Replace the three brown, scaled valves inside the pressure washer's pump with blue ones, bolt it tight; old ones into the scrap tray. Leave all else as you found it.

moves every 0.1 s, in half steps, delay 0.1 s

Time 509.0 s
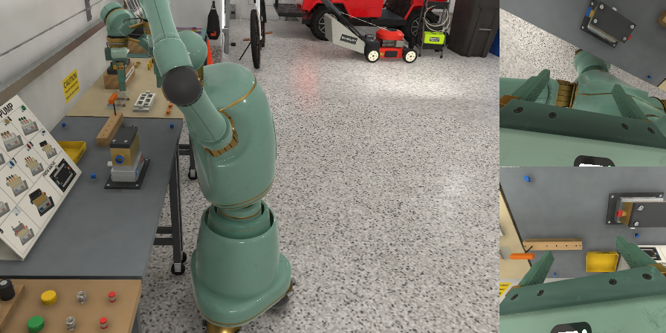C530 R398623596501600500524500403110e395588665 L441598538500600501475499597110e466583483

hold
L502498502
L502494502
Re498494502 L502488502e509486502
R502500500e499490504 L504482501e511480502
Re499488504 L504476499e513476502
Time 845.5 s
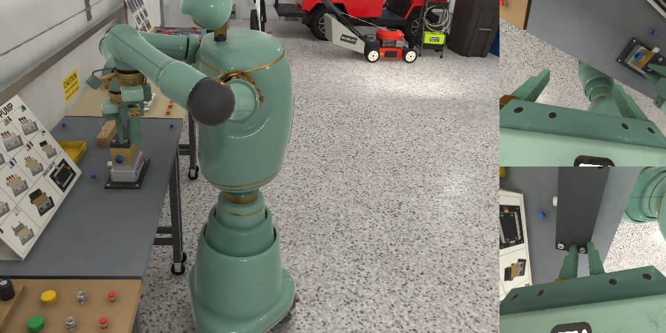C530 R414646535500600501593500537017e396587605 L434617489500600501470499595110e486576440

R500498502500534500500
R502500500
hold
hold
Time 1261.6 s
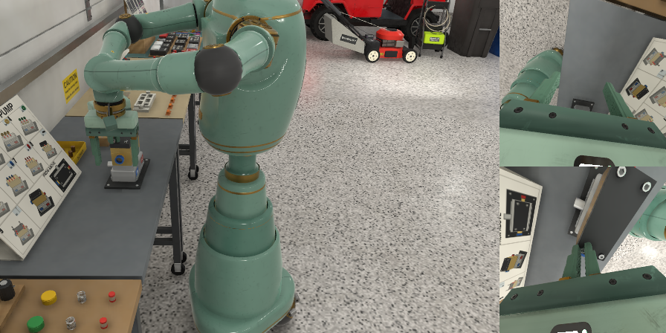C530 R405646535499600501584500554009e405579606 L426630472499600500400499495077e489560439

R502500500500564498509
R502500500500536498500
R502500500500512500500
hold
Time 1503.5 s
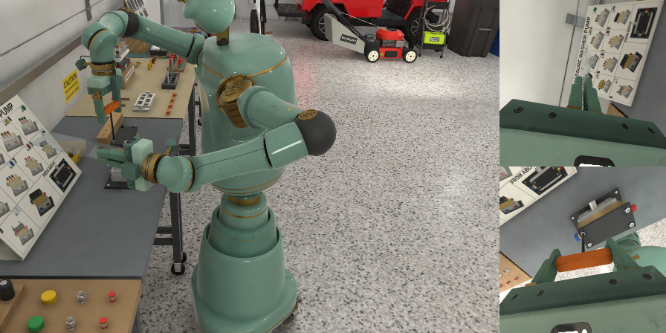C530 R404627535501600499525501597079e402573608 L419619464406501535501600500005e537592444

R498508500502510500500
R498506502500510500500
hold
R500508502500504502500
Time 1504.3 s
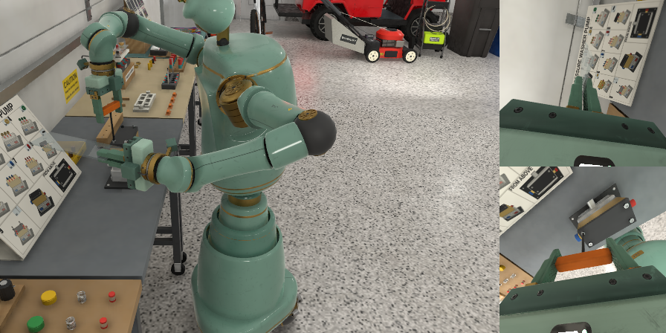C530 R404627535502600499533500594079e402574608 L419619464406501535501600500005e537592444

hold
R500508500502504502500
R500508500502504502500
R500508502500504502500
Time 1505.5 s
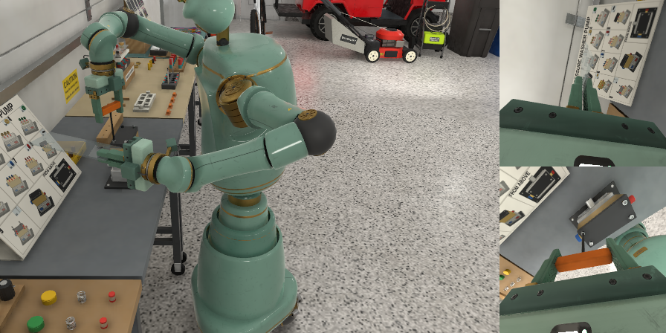C530 R404627535501600499539500592079e402574608 L419619464406501535501600500005e537592444

hold
R500506502500504502500
R500506500502504502500
R498508500502506500500
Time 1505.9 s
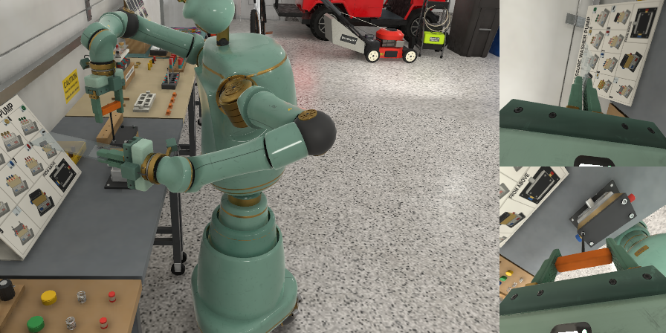C530 R404627535501600499541501591079e401574608 L419619464406501535501600500005e537592444

hold
R500506502500504502500
R500506502500504502500
R498508502500506500500
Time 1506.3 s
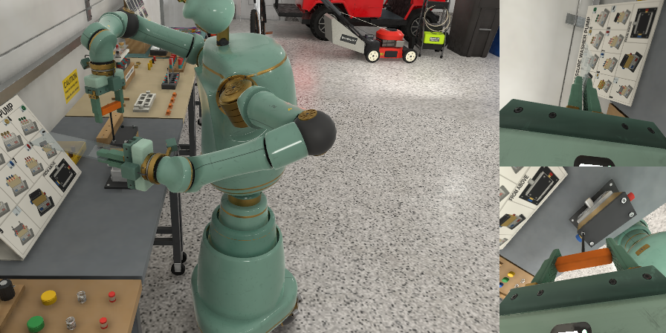C530 R404627535501600499544501590079e401574608 L419619464406501535501600500005e537592444

hold
R500506500502504502500
R500506500502504502500
R498508500502506500500
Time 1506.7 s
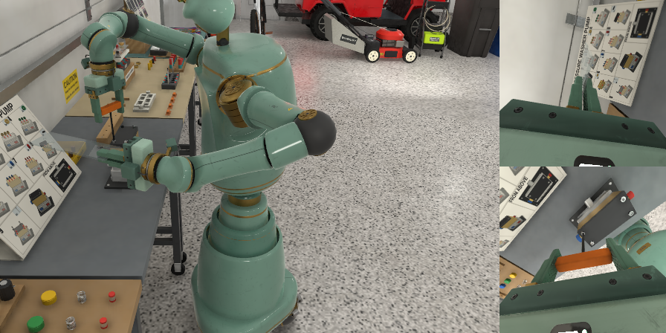C530 R404627535501600499546500589079e401574608 L419619464406501535501600500005e537592444

R498508502500510500500
R500506502500510502500
hold
R500508500502506502500
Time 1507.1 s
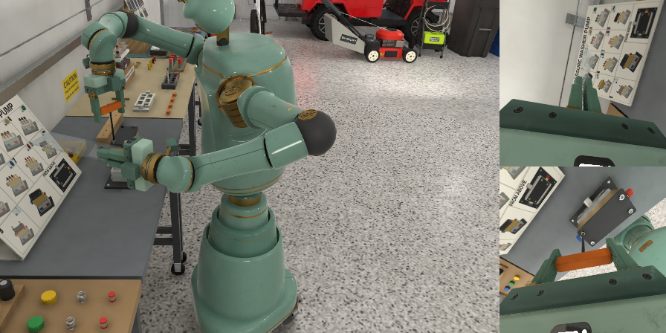C530 R404627535501600499550501587079e401574608 L419619464406501535501600500005e537592444

hold
R498506502500504500500
R498506502500506500500
hold
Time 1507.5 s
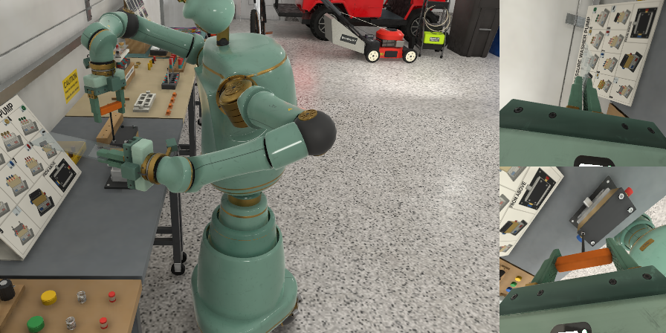C530 R404627535501600499552501586079e401574608 L419619464406501535501600500005e537592444

R500508500502504502500
R500508500502506502500
L500500500
R498506502500504500500
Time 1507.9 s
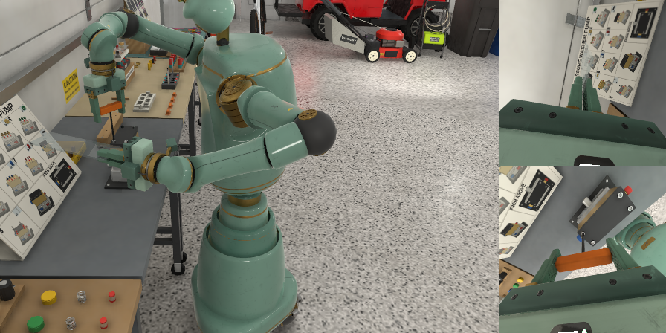C530 R404627535501600499554500584079e401574608 L419619464406501535501600500005e537592444

R500500500500500500500
hold
hold
hold
hold
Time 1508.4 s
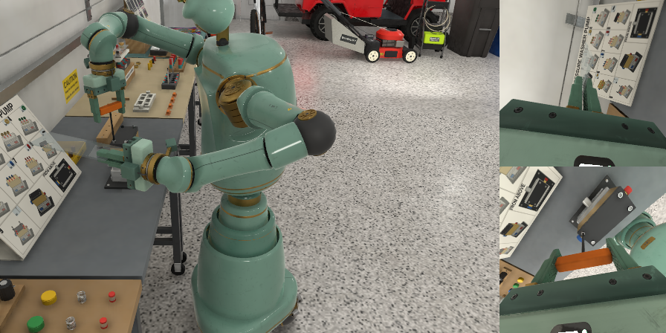C530 R404627535501600499554500584079e401574608 L419619464406501535501600500005e537592444

R500500500500496500500
R500500500500484500500
R500500500500474500500
R502500500500472502500
R502500500500474502500
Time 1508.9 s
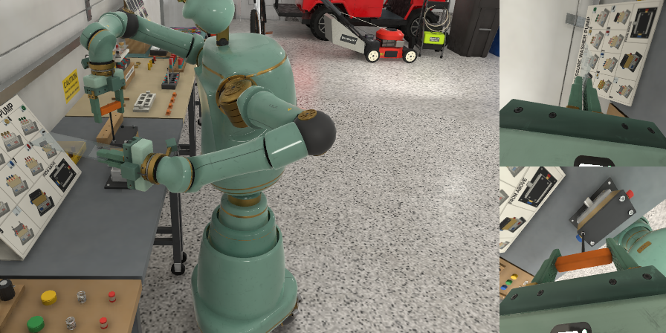C530 R404627535502600499545500589079e402574608 L419619464406501535501600500005e537592444

R500500500500480500500
R500498500500486500500
R500496500
R500494500
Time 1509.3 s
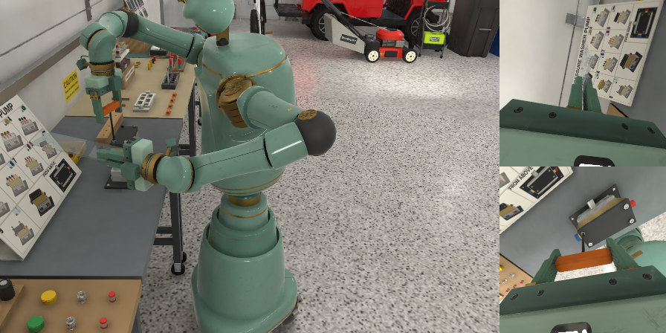C530 R404627534502600500530500595079e402573607 L419619464406501535501600500005e537592444

R500492500
R502498502
hold
hold
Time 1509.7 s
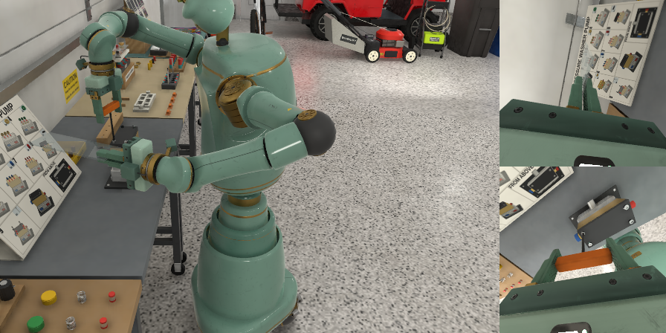C530 R404626534501600500530500595079e402573607 L419619464406501535501600500005e537592444

hold
hold
hold
R500500500500498500500
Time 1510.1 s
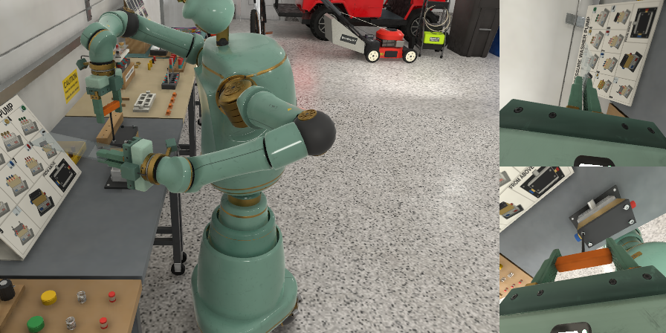C530 R404626535501600500530500595079e402573607 L419620464406501535501600500005e537592444

R500500500500492500500
R500500502498488500500
R500500502498486500500
R500500500500486500500
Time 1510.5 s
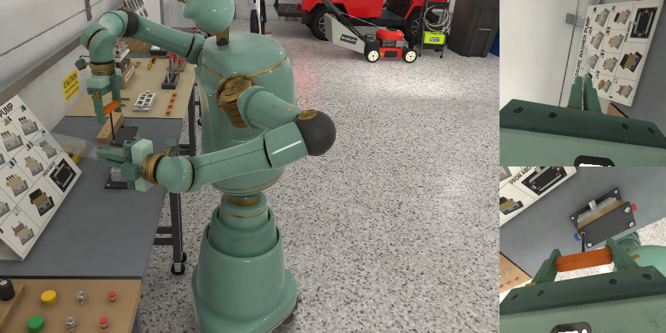C530 R404627535501600499524501597079e402573608 L419620464406501535501600500005e537592444

R500500500500490500500
R500498500500494500500
hold
R500496500
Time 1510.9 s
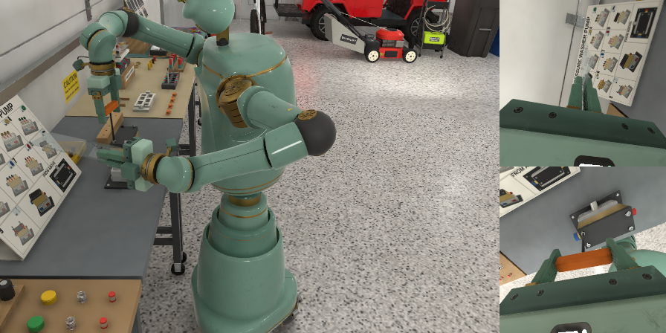C530 R404626534502600499517500599079e402573607 L419620464406501535501600500005e537592444

R500494500
R500492500
R500492500
R500492502
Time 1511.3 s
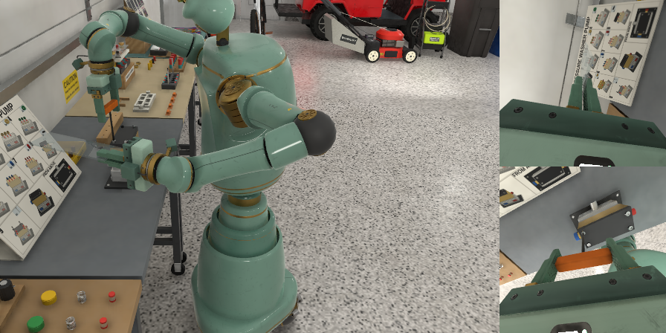C530 R404625534502600499517500599079e402573607 L419619464406501535501600500005e537592444

R500492502
R500492502
hold
hold
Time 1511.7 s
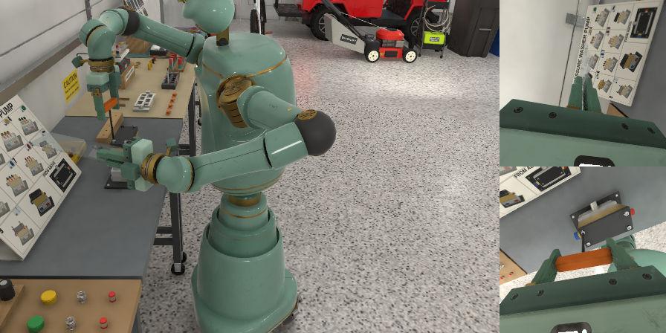C530 R404624535502600499517500599079e403572608 L419620464406501535501600500005e537592444

R503498506500498500500
R505498513500496500500
R509496527500496500500
R511494539500494500500
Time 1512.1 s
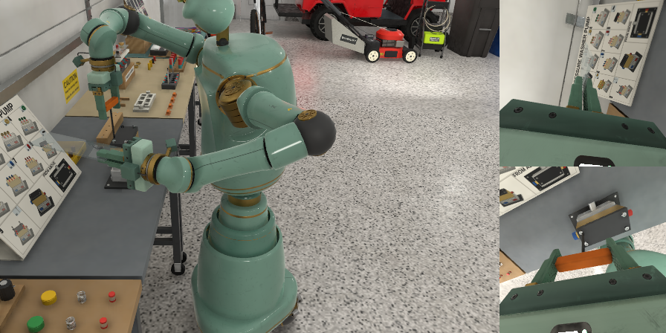C530 R404624537502600499515501599079e402572609 L419620464406501535501600500005e537592444

R515494546500494500500
R515494546502494500500
R515496546502492500500
R515500546502492500500
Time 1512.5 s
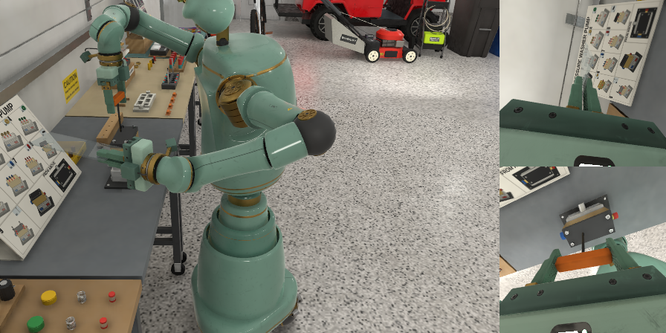C530 R407623546501600499510500599079e401570618 L419619464406501535501600500005e537592444

R515502546502492500500
R515500546500494500500
R514502544500494500500
R513504538502494500500
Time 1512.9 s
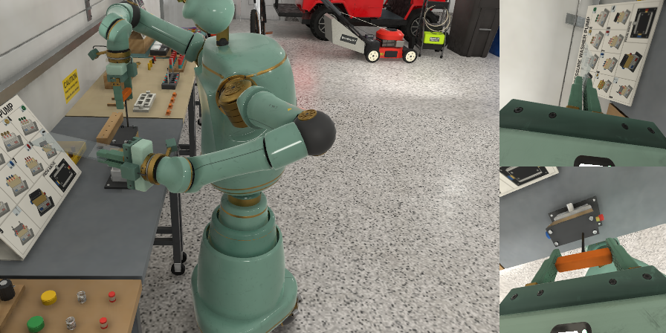C530 R411623556501600499505501600079e400570627 L419620464406501535501600500005e537592444

R510504529502494500500
R506502519
R504500509
hold
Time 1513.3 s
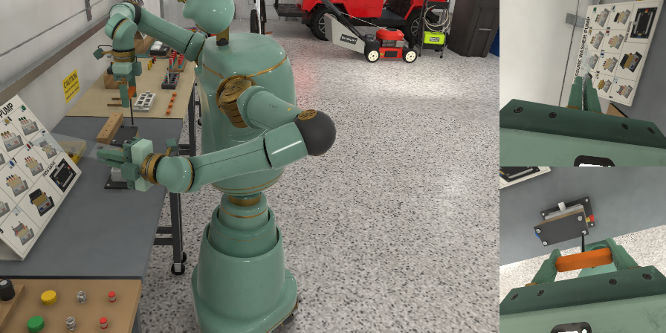C530 R412624562501600500502500600079e400571633 L419620464406501535501600500005e537592444

hold
hold
R500498502
hold
R500500502
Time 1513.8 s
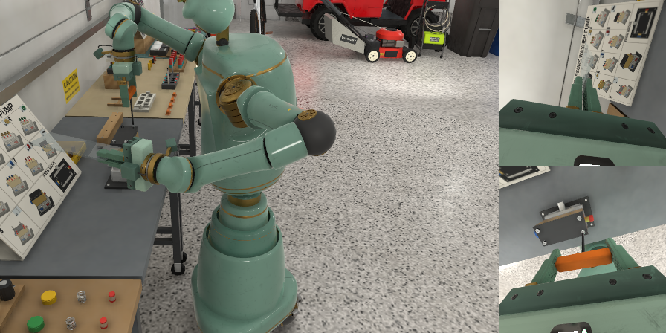C530 R412624562501600500502500600079e400571633 L419620464406501535501600500005e537592444

R500502502
hold
R502500502
R502502502
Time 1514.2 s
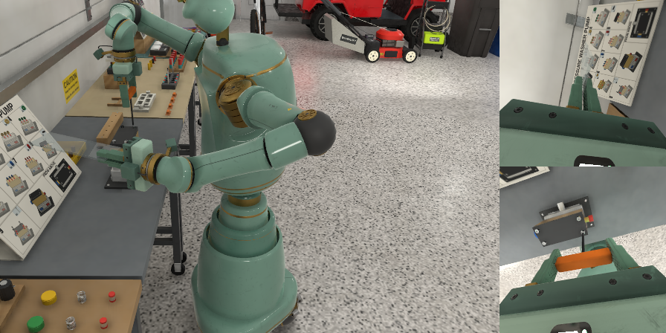C530 R412625562501600500502500600079e400571634 L419620464406501535501600500005e537592444

R500504500
R500506500
R500506500
R500506500
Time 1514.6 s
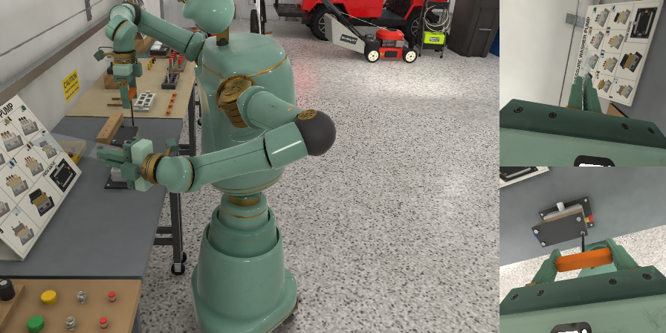C530 R412626562501600500502500600079e399572633 L419620464406501535501600500005e537592444

R500506500
hold
hold
R500502500500502500500
R500504500500506500500
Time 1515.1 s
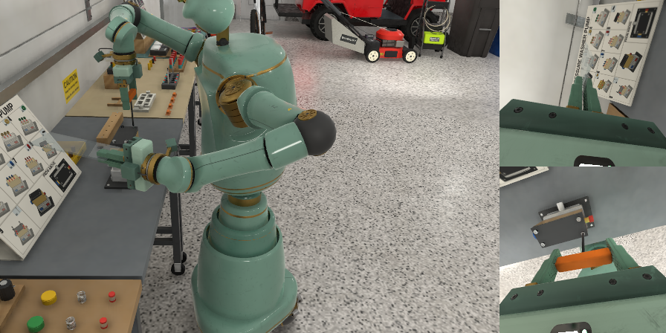C530 R412627562501600500502500600079e399572633 L419619464406501535501600500005e537592444

R500506502498508500500
R500506502498508500500
R500506502500510500500
R500506502500510500500
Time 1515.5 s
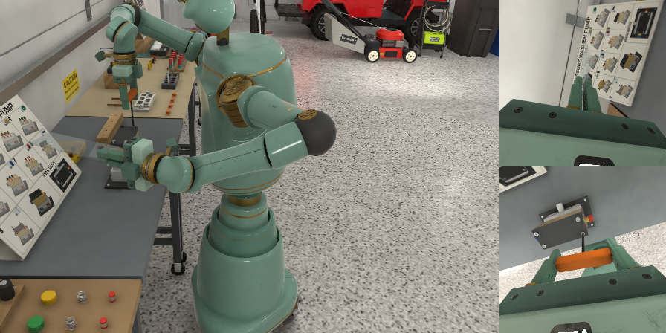C530 R412627562501600499507500600079e399573634 L419619464406501535501600500005e537592444

R500506502500510500500
R500506502500510500500
R500506500502508500500
R500506500502508500500
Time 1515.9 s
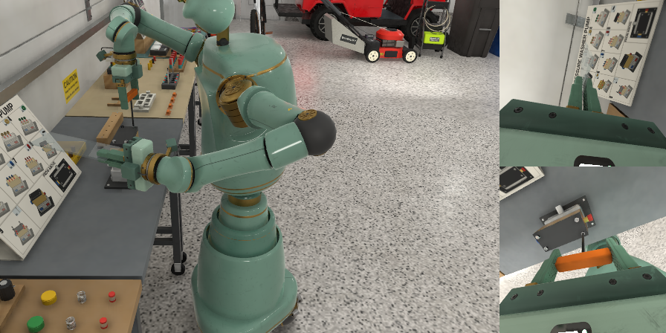C530 R412627562501600499515500599079e399573634 L419619464406501535501600500005e537592444

R502506500500510502500
R502506500500510502500
R500506500500510500500
R498506500500510498500
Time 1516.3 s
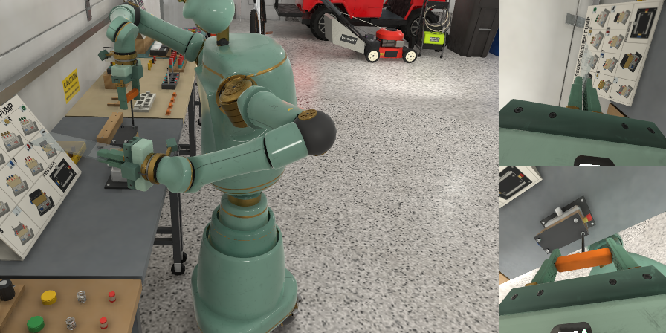C530 R412627562500600500521500598079e399573633 L419619464406501535501600500005e537592444

R500506500500510500500
R500506502498510500500
R500506502498508500500
R500506500500506500500
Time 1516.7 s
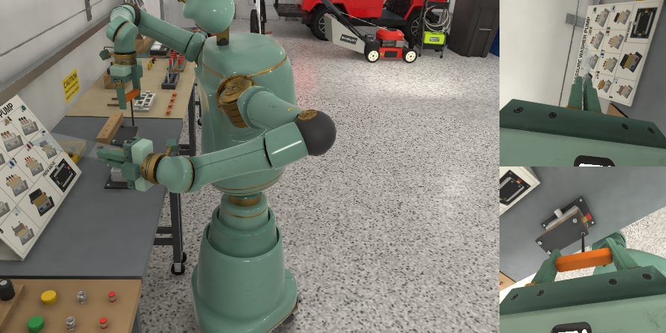C530 R412627562501600499528500596079e399573634 L419619464406501535501600500005e537592444

hold
R500508500500504500500
R500506500500506500500
hold
